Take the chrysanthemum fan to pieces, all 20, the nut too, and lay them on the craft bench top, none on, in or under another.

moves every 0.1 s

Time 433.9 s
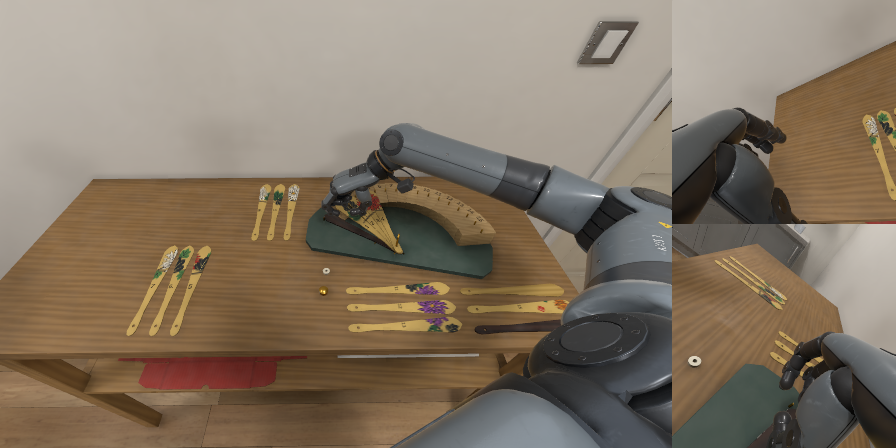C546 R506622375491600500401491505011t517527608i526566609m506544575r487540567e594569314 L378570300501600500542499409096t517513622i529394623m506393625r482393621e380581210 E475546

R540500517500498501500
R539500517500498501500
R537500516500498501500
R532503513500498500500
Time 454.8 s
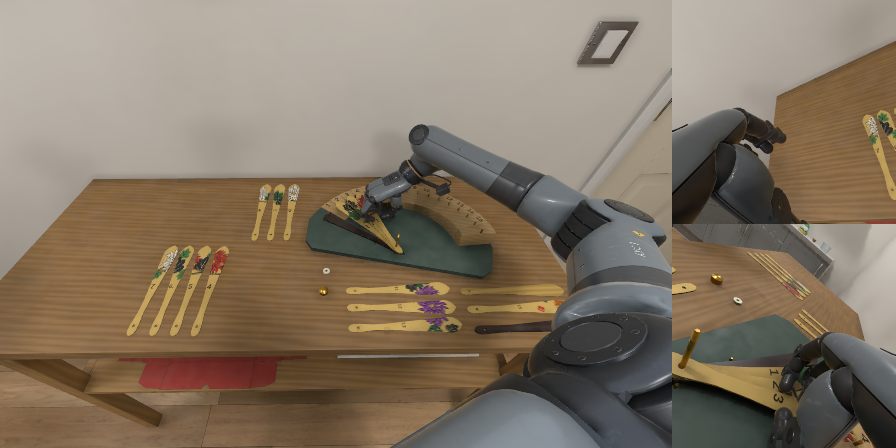C546 R525636384489599497402489487006t517531608i525562609m506544575r487540566e590575316 L378570300501600500542499409096t517513622i529394623m506393625r482393621e380581210 E475546

R500501500t500499500
Rt500499499i500498499m500500499
Rt501501498i500498498m500500497r500500497
Ri500498499
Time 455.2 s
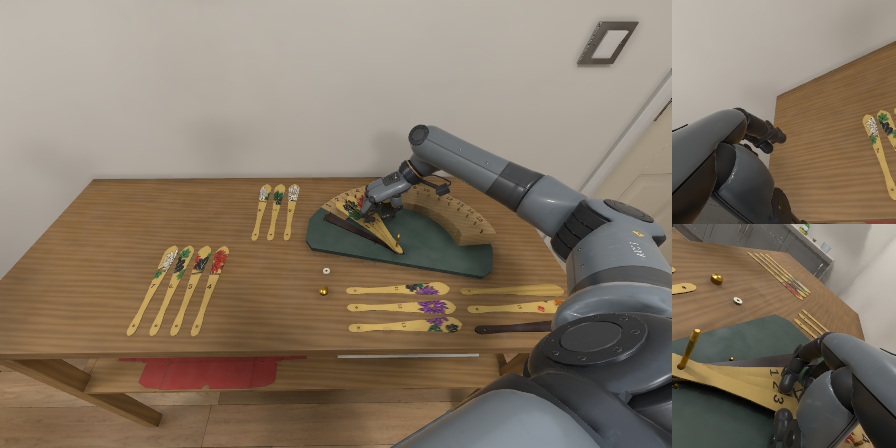C546 R525636384489599497402489487006t517530607i525561608m506544573r487540565e590575316 L378570300501600500542499409096t517513622i529394623m506393625r482393621e380581210 E475546

Rt501503499i500497499m500500497r500500497
Rm500500497r500500497
R501501500m500500497r500500497
R501503500m500500497r500500497
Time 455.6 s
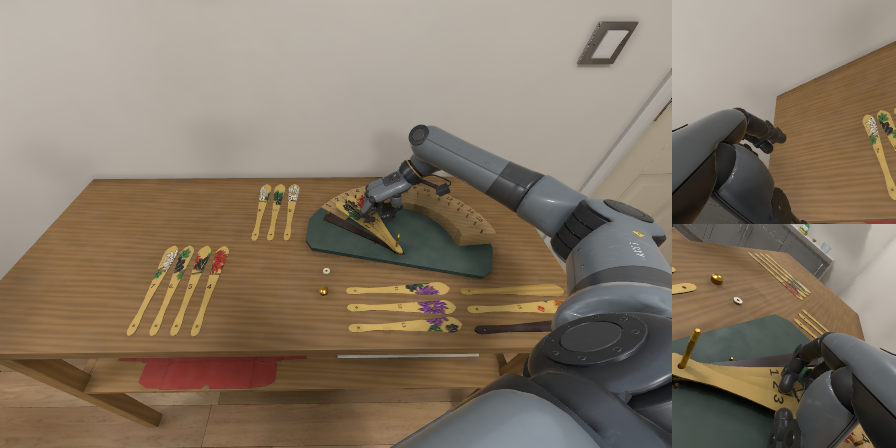C546 R526636384489599498402489486006t517530607i525561608m506544569r487540561e590575316 L378570300501600500542499409096t517513622i529394623m506393625r482393621e380581211 E475546

Rm500500497r500501498
R501503500
hold
hold
R500502500501500498500
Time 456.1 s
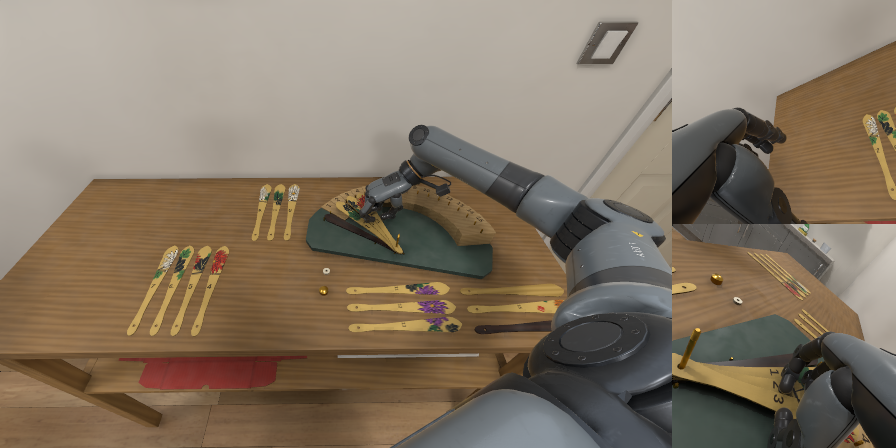C546 R525636384489599498402489486006t517530607i525561608m506544567r487541559e589575316 L378570300501600500542499409096t517513622i529394623m506393625r482393621e380581211 E475546

R500501500501500497500
R500499500502500495500
R500497500503500493500
R500496500503500494500
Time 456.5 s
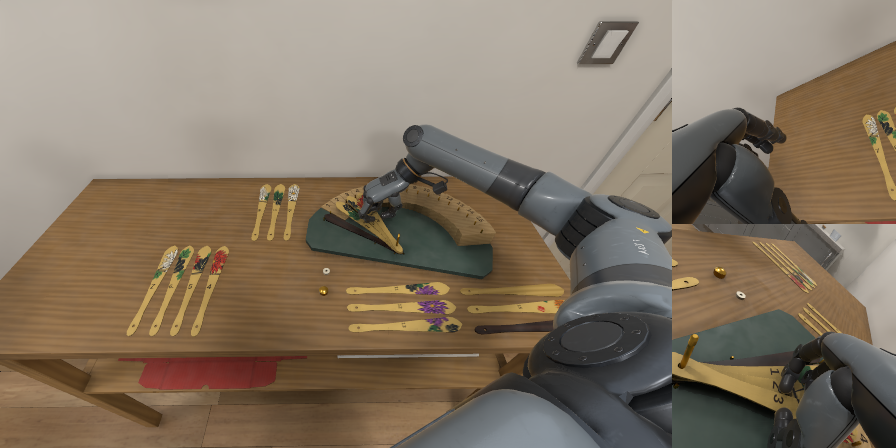C546 R526636384497600501401497486006t517530607i525561609m506544567r487541559e590573316 L378570300501600499542499409096t517513622i529394623m506393625r482393621e380581210 E475546

R500495500502500496500
R500494500501500498500t500501499i500497499
R500493500500500499500t500501500m500500501
R499493500r500500501
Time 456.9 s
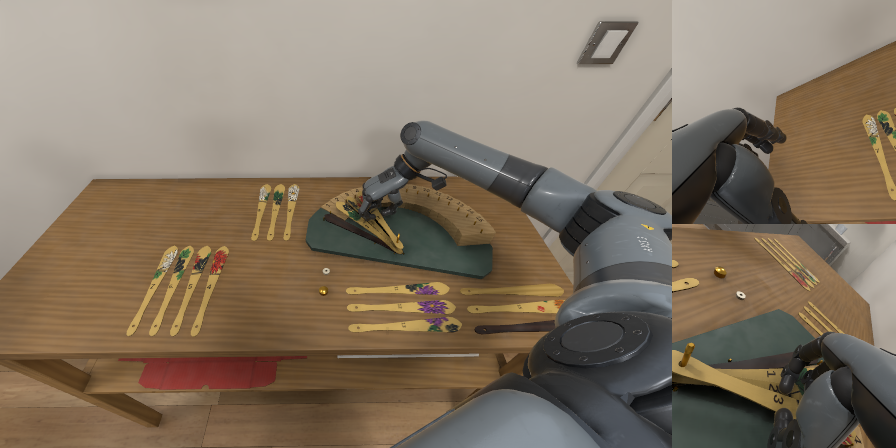C546 R526633384500600502401500486006t517530607i525560609m506544567r487541559e591571316 L378570300501600500542499409096t517513622i529394623m506393625r482393621e380581210 E475546

R499494500
R500495500
R500497500t500503499m500500501r500500501
hold
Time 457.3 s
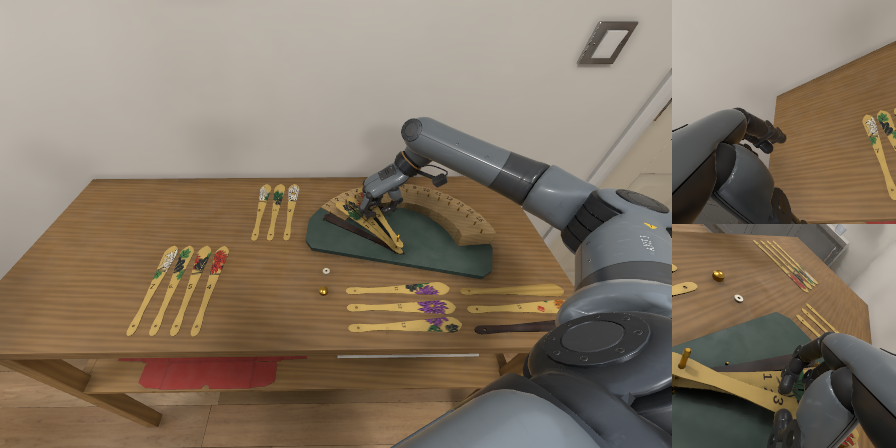C546 R525631384500600502401500486006t517529608i525560608m506544568r487541561e591571316 L378570300501600500542499409096t517513622i529394623m506393625r482393621e380581210 E475546

R499499499
hold
R500500500
hold
R500499500
R500497500
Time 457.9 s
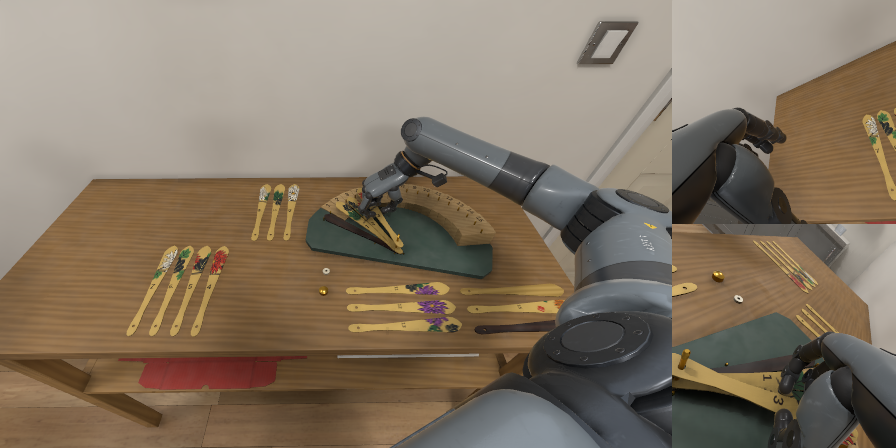C546 R525631384500600502401500486006t517529608i525560609m506544568r487541561e591571316 L378570300501600499542499409096t517513622i529394623m506393625r482393621e380581210 E475546

R500496500
R500495500
R500495500
R500495500
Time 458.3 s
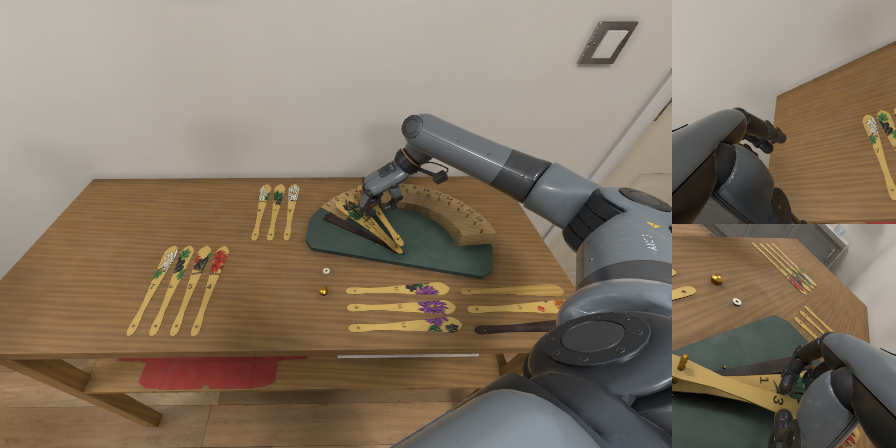C546 R525629384500600502401500486006t517529608i525560609m506544568r487541561e591570316 L378570300501600500542499409096t517513622i529394623m506393625r482393621e380581210 E475546

R501495500
R501495500
R500494500
R500494500
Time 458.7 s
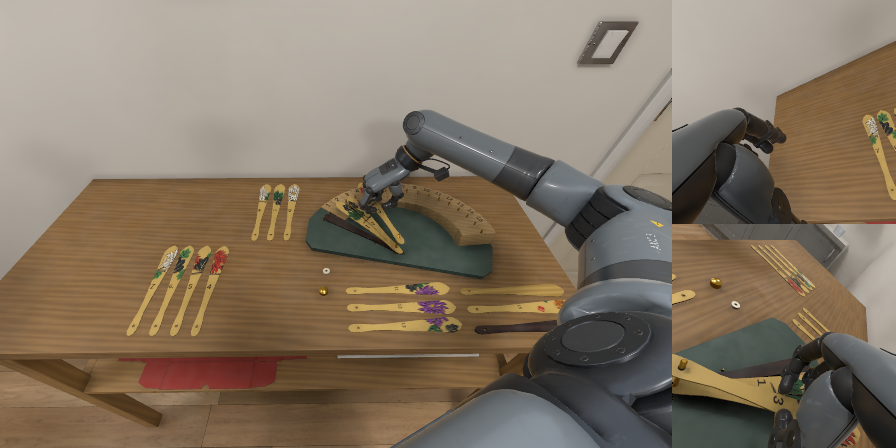C546 R525627384500600502401500486006t517530608i525560609m506544568r487541561e592569316 L378570300501600499542499409096t517513622i529394623m506393625r482393621e380581210 E475546

R500494500
R500495499
R500495499
R500495500
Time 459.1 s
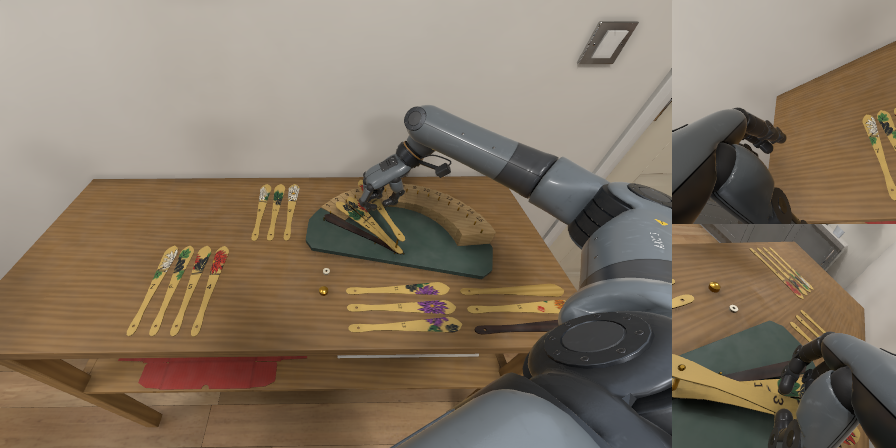C546 R526625384500600502401500486006t517530608i525560609m506544568r487541561e592568316 L378570300501600499542499409096t517513622i529394623m506393625r482393621e380581210 E475546

R500493500
R500493500
R500494500
R501495500
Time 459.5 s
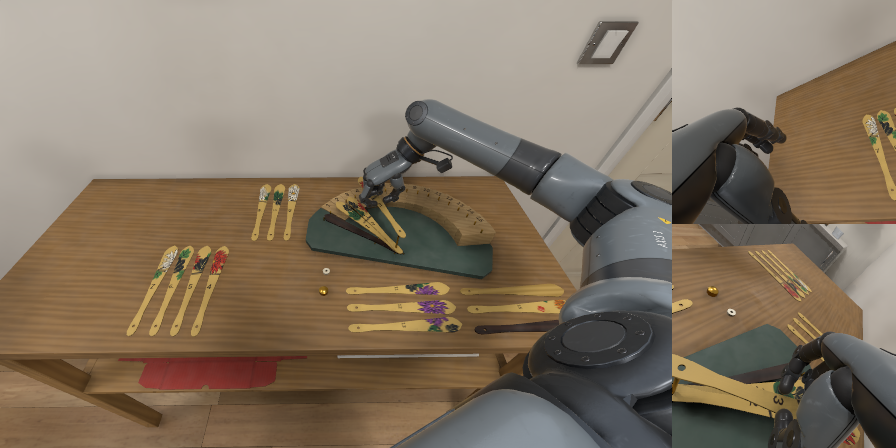C546 R525622384500600502401500486006t517530608i525560609m506544568r487541561e592567316 L378570300501600500542499409096t517513622i529394623m506393625r482393621e380581210 E475546

R501497500
R500499500
hold
R499500500
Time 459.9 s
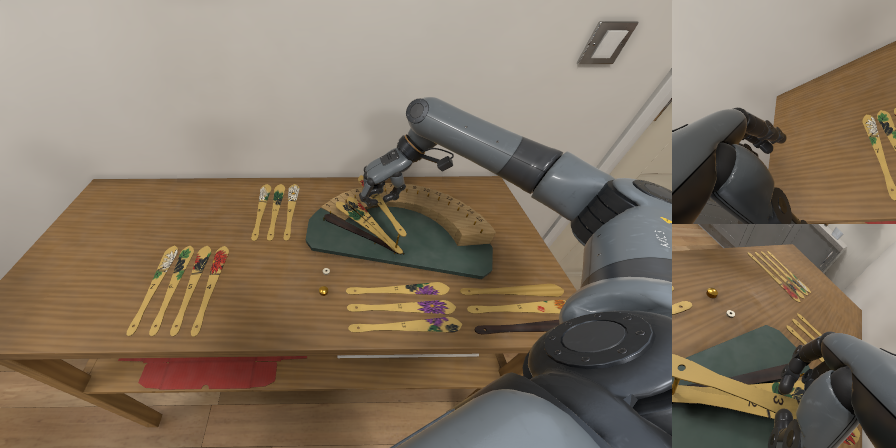C546 R525621384500600502401500486006t517530608i525560609m506544568r487541561e592567316 L378570300501600499542499409096t517513622i529394623m506393625r482393621e380581210 E475546

hold
R498500498
R495500497
R491499495500501500500
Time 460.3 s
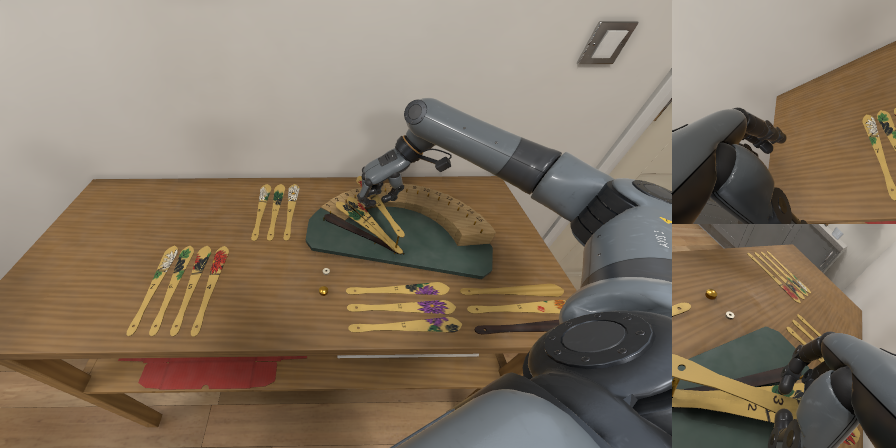C546 R524621383500600502401500486006t517530608i525560609m506544568r487541561e592567316 L378570300501600499542499409096t517513622i529394623m506393625r482393621e380581210 E475546

R486499492500502500500
R481500490500503500500e501497500
R477500488499504500500
R473498486499504500500
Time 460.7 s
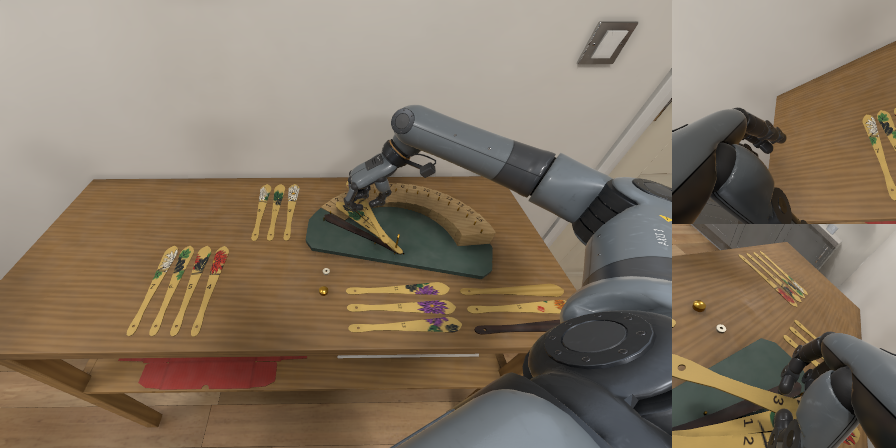C546 R515621378500600501400501491006t517530608i525560609m506544568r487541561e593566316 L378570300501600499542499409096t517513622i529394623m506393625r482393621e380581210 E475546

R470499485500504500500
R470499484500504500500
R471499484499504500500
R471500485499504500500
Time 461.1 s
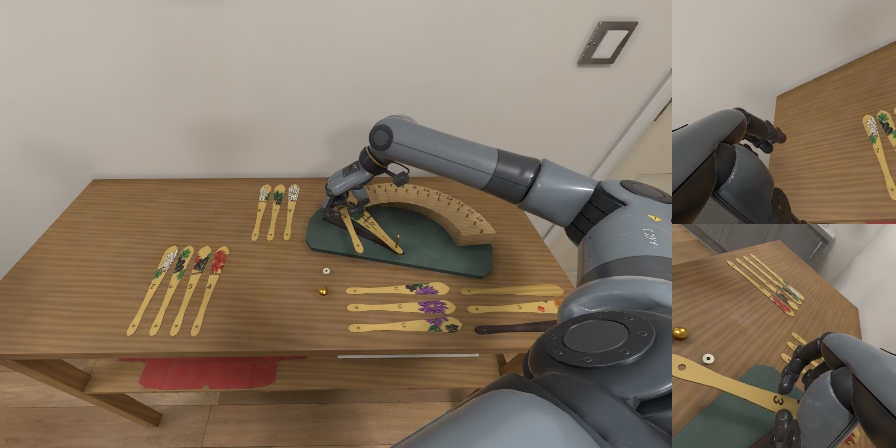C546 R502621372501600500400501498006t517530608i525560609m506544568r487541561e591568317 L378570300501600499542499409096t517513622i529394623m506393625r482393621e380581210 E475546

R471501485500504500500
R472503485500504501500
R472504485500504501500
R473506486500503500500
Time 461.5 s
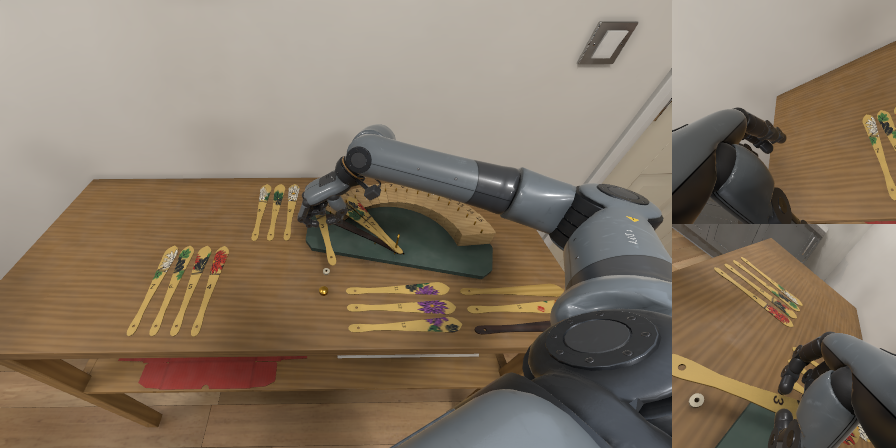C546 R489622365501600500400501504006t517530608i525560609m506544568r487541561e588571319 L378570300501600499542499409096t517513622i529394623m506393625r482393621e380581210 E475546

R474507487500503500500e489505506
R475507487500503500500
R474507486500503500500
R475508486499503500500
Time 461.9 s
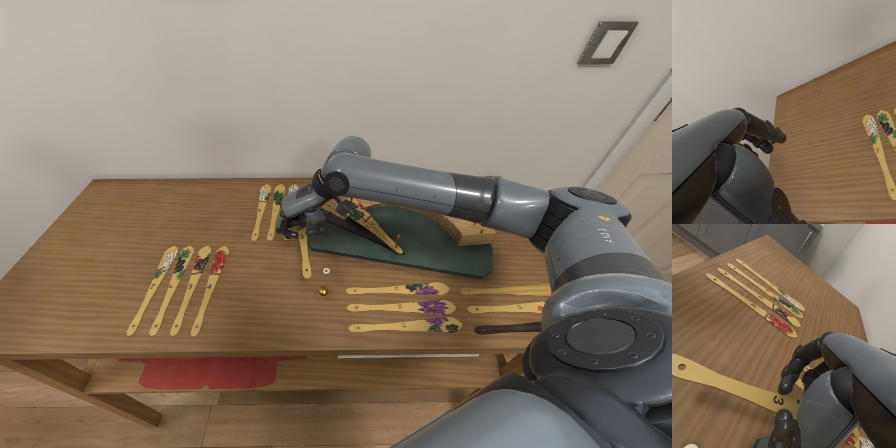C546 R478626359501600499400501508006t517530608i525560609m506544568r487541561e582574321 L378570300501600499542499409096t517513622i529394623m506393625r482393621e380581210 E475546

R474508486499502501500
R474507487500502501500
R474508486500503500500
R474507486500503500500
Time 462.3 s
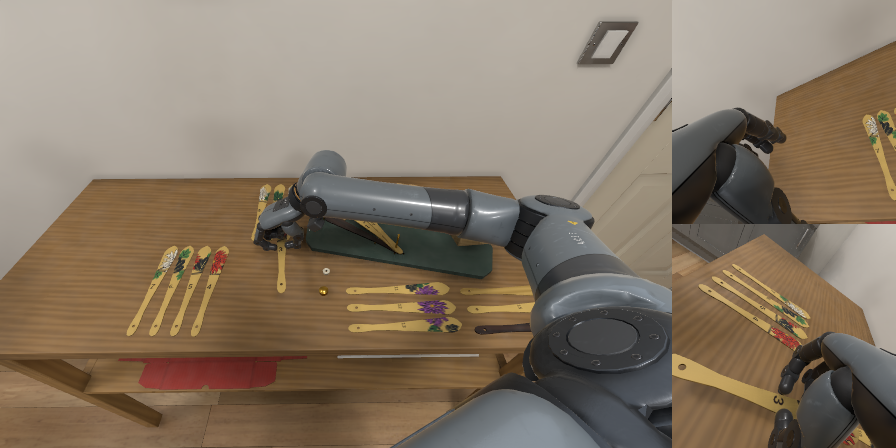C546 R467629353501600498401501512006t517530608i525560609m506544568r487541561e575579323 L378570300501600499542499409096t517513622i529394623m506393625r482393621e380581210 E475546

R474507486500503500500
R474507486500503500500
R475507487500503500500
R475508487500503500500
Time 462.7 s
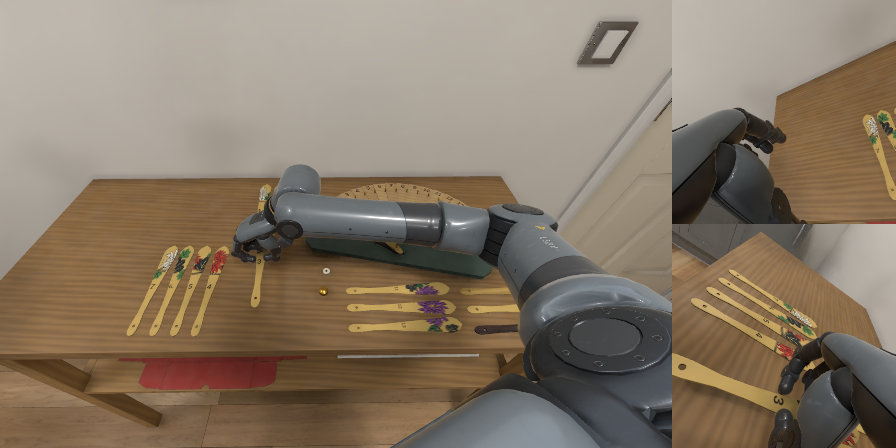C546 R455632347501600498401502516006t517530608i525560609m506544568r487541561e567584324 L378570300501600499542499409096t517513622i529394623m506393625r482393621e380581210 E475546

R475508487500503501500
R474508486500503501500
R475507487500503500500
R479508488
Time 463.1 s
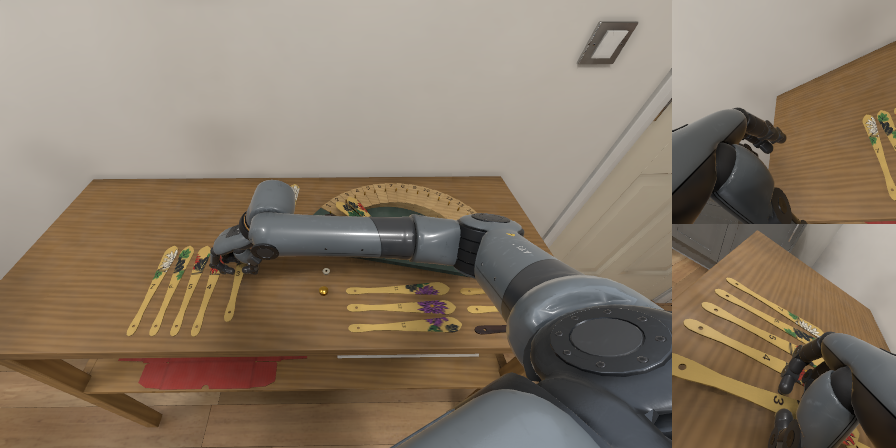C546 R444636341501600497402502521006t517530608i525560609m506544568r487541561e558588323 L378570300501600499542499409096t517513622i529394623m506393625r482393621e380581210 E475546

R483508490500501500500
R488509494500502500500t502503499i500498500
R492508496
R496509498
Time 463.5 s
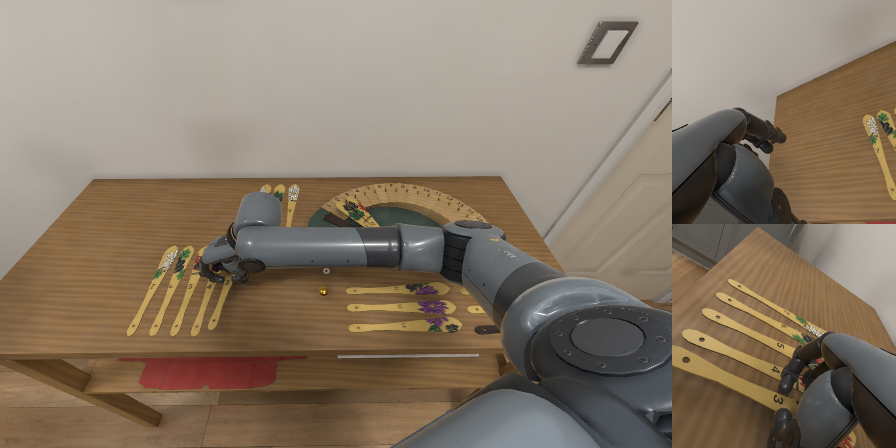C546 R439640339501600497403502522006t518530608i525560609m506544568r487541561e552591322 L378570300501600499542499409096t517513622i529394623m506393625r482393621e380581210 E475546

R499508499
R500507500
R500505500
R500504499
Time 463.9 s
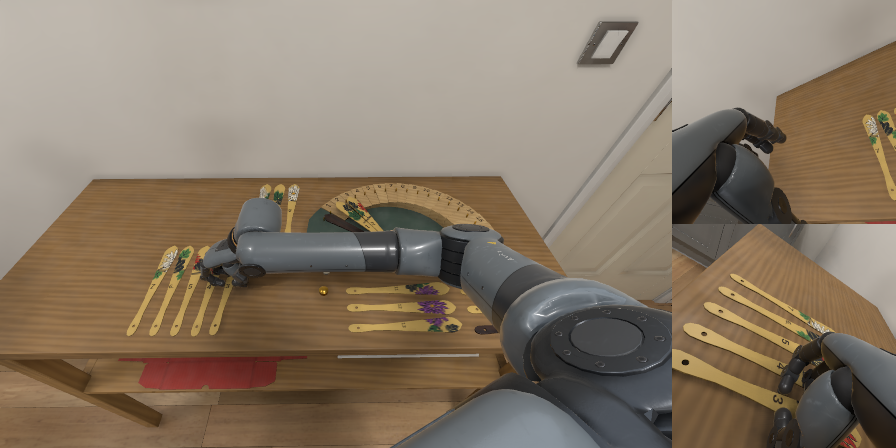C546 R439642339501600497403502522006t518530608i525560610m506544568r487541561e552592322 L378570300501600500542499409096t517513622i529394623m506393625r482393621e380581210 E475546

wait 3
Rt500501499i500499499
Rt500500501i500499500
Rt500499500i500501500
Rt500498500i500502500
Rt500497500i500505500m500500501r500500501
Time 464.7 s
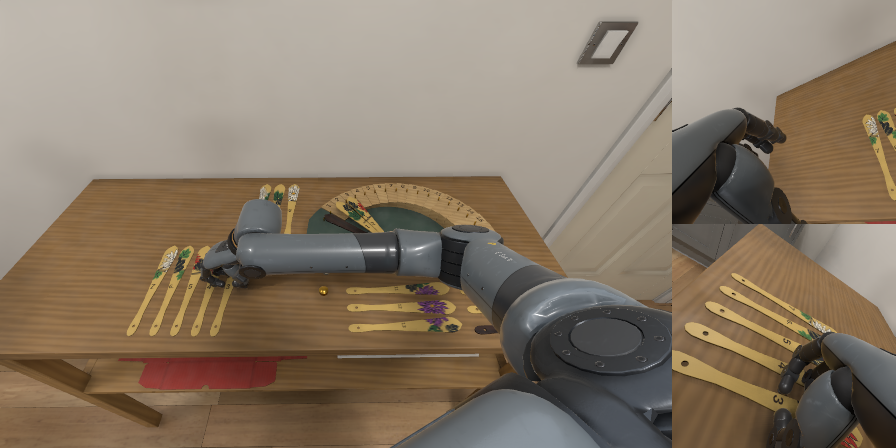C546 R439643338501600497403502522007t518529608i525561609m506544568r487541561e552593321 L378570300501600500542499409096t517513622i529394623m506393625r482393621e380581210 E475546

R500500500i500505500
Rt500499500m500500502r500500502
hold
hold
hold
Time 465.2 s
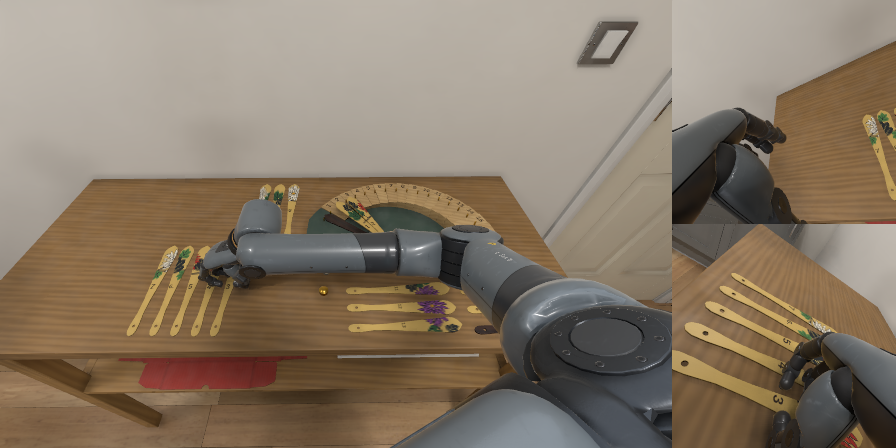C546 R439643338501600497403502522011t518527608i526566609m506544571r487541563e552593321 L378570300501600500542499409096t517513622i529394623m506393625r482393621e380581210 E475546

R500498500
R500496500
R501492500m500500502r500499501
R503489501m500500503r500499502
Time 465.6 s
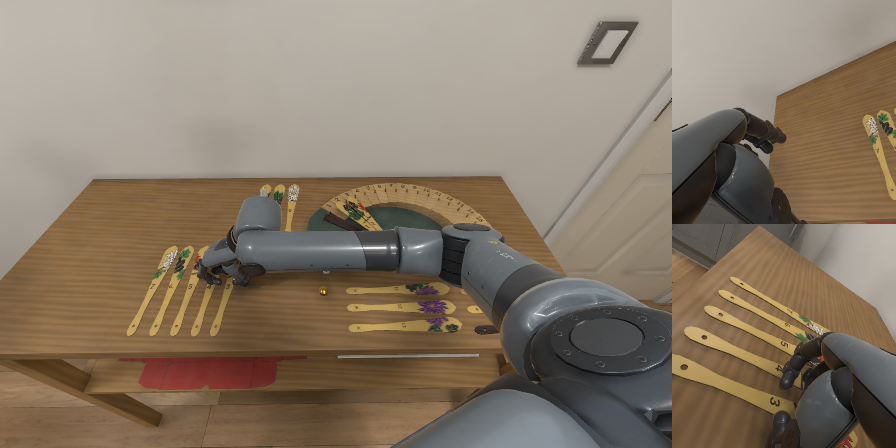C546 R440640338501600497403502522011t518527608i526566609m506544572r487541564e552592322 L378570300501600499542499409096t517513622i529394623m506393625r482393621e380581210 E475546

R507486504500499501500m500500503r500499503
R514484507500497501500m500500502e515488506
R523483512500496501500
R530482516500495502500m500500501
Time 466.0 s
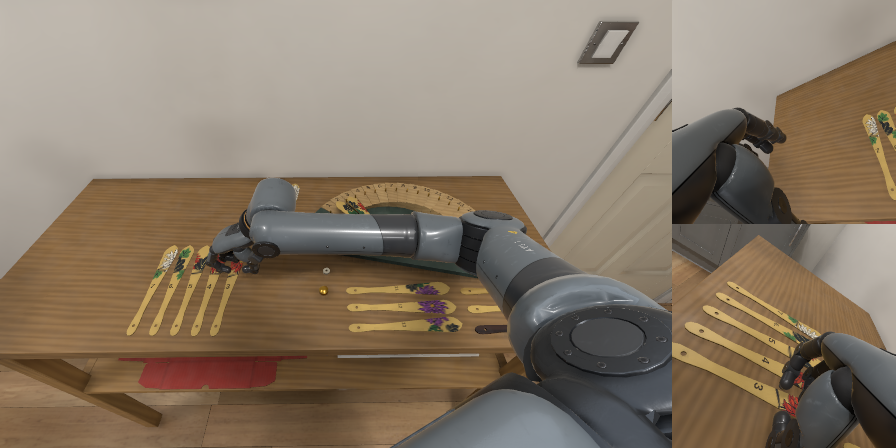C546 R447633342499600498402500518011t518527608i526566609m506544574r487540566e558587324 L378570300501600499542499409096t517513622i529394623m506393625r482393621e380581210 E475546

R534484517499494502500
R536484519499493502500
R537484519500493502500
R538484520500493502500
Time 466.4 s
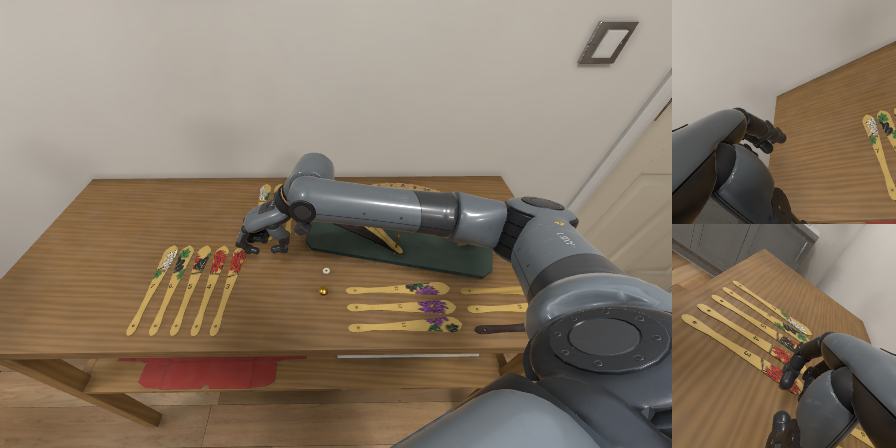C546 R463626351496600497400496508011t518527608i526566609m506544575r487540566e572580324 L378570300501600500542499409096t517513622i529394623m506393625r482393621e380581210 E475546

R538487520499493502500
R538490521499493502500
R539494522500493502500
R540497521500492502500
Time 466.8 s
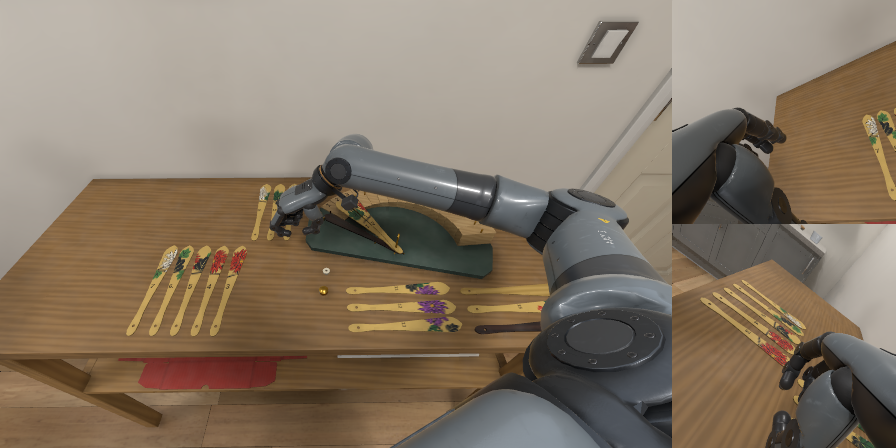C546 R480622360493600497400493497011t518527608i526566609m506544575r487540566e582575321 L378570300501600500542499409096t517513622i529394623m506393625r482393621e380581211 E475546

R541499521499492502500
R541500522499493502500
R541501522500493502500
R541500522500493502500
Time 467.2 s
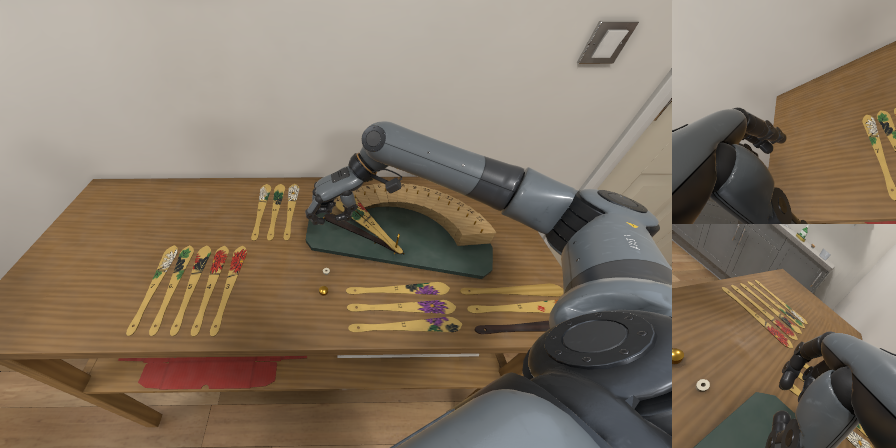C546 R497622369489599495402489486011t518527608i526566609m506544575r487540566e588573318 L378570300501600500542499409096t517513622i529394623m506393625r482393621e380581210 E475546

R542500521500493502500e504495498
R541500522500493502500
R539502520500493502500
R534503517499493502500
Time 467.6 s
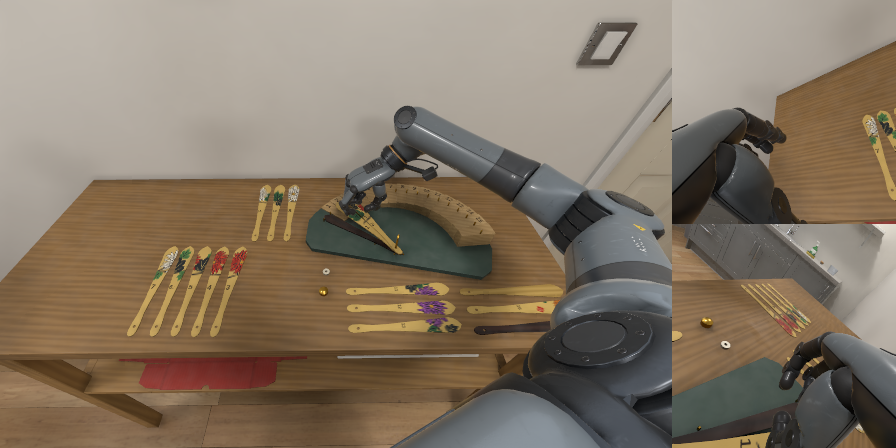C546 R515623378486599494404485476011t518527608i526566609m506544575r487540566e588572317 L378571300501600500542499409096t517513622i529394623m506393625r482393621e380581210 E475546

R527505514500495501500
R518508510500496501500
R510510506
R504512502
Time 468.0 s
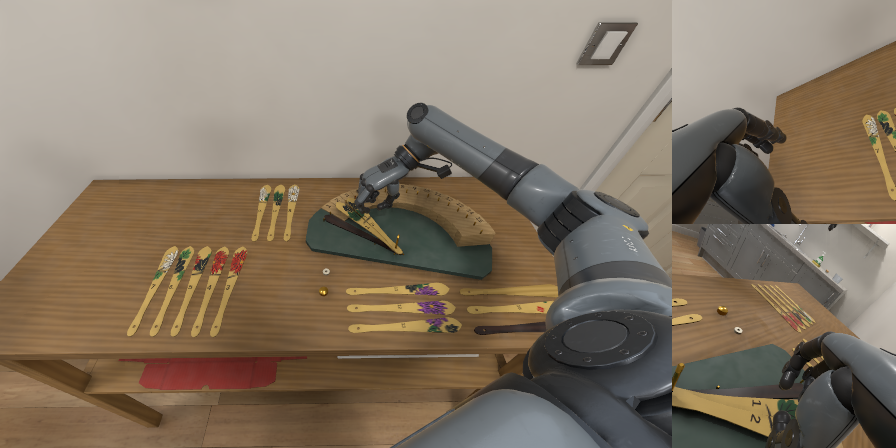C546 R522627382484599493406483471011t518527608i526566609m506544575r487540566e586574319 L378571300501600500542499409096t517513622i529394623m506393625r482393621e380581210 E475546

R501513500
R500511500
R500507500
R500505500
